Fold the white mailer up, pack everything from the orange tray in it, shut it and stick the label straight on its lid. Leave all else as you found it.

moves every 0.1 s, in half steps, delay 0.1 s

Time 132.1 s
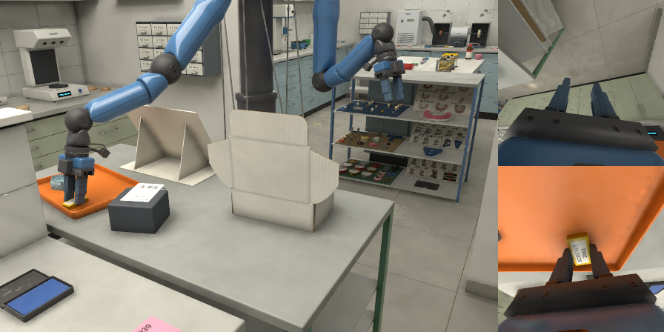C521 R373629526487597477588500452034e434545592 L626579616516593466590500544041e575572686

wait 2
R502468500502498498500
R507436497505494497500
R524414492505486497500
R545402485504476499500
R566396478504468499500
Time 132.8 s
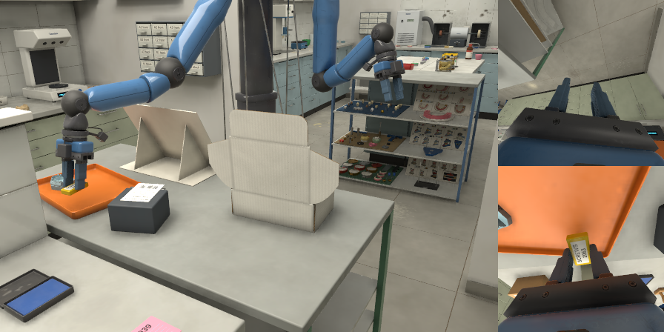C521 R376614525490597479591500459034e437548594 L626579616516593466590500544041e575572686

R583400477504462499500
R596408485502456500500
R604416496499454504500
R613432505495452507500
R618446510491450509500
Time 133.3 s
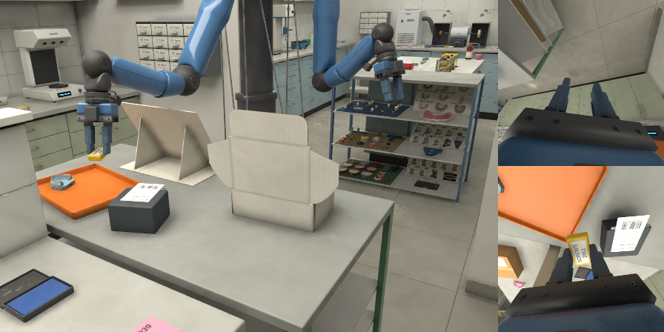C521 R401589521496597477600504497033e448555595 L626579616516593466590500544041e575572686

R625456516489450508500
R629464518488450510500
R628470522486450512500
R628476522484452512500
R633482519484454510500
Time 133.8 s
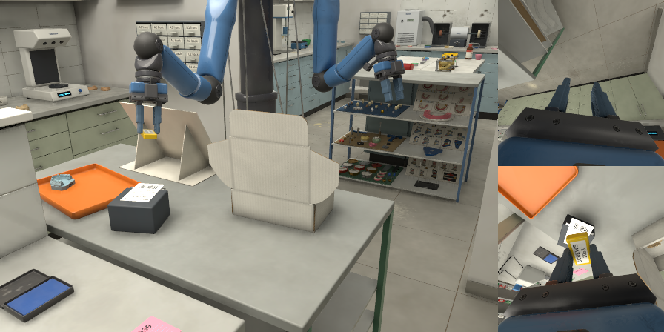C521 R435578526499593464590517541033e464565607 L626579616516593466590500544041e575572686

R637488515487454508500
R636496511491458507500
R633504507495462505500
R628518500500468502500
R623532493504472499500
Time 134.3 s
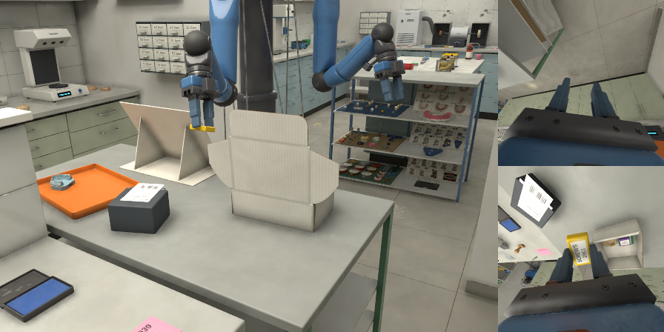C521 R472577530507590457567528569033e477570619 L626579616516593466590500544041e575572686

R622544487509476497500
R620550480513482496500
R619554474517486497500
R620558468519490495500
R615562461519490495500
